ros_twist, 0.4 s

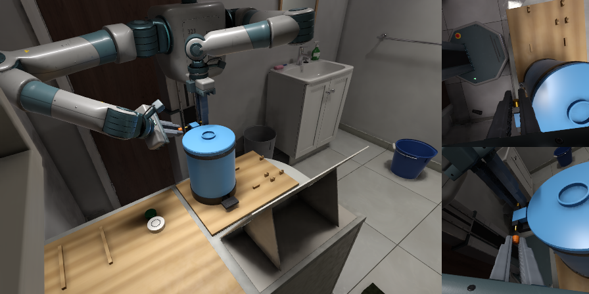R 306 -288 244, -34 77 -54, 76 -12 -64, 13. L 320 -179 247, 0 0 -100, 99 -16 0, 12. Base. Camera 968 -635 655, -64 53 -56, 66 75 -5

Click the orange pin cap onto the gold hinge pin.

right_twist: {linear: {x: -0.005, y: 0.015, z: 0.002}, angular: {x: 0.00, y: 0.00, z: 0.00}}
right_gripper: {position: 0.000}
left_twist: {linear: {x: 0.000, y: 0.000, z: 0.000}, angular: {x: 0.00, y: 0.00, z: 0.00}}
left_gripper: {position: 0.000}
cmd_vel: {linear: {x: 0.000, y: 0.000}, angular: {z: 0.000}}
